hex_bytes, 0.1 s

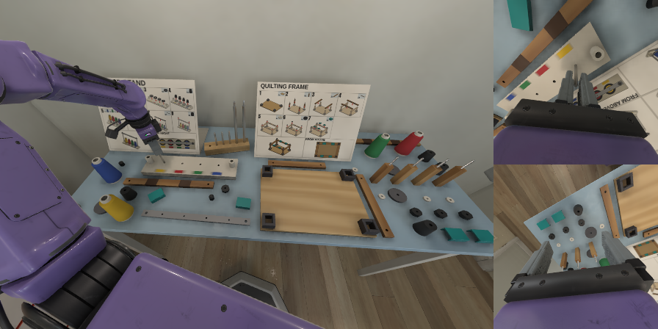R 578 280 193, 0 100 0, -95 0 32, 94. L -343 445 448, 0 100 0, -62 0 79, 14. Base. Camera 1342, 0 76 64, 100 0 0

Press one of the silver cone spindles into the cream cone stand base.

800800800800800800000800800800800800800CC2800800800
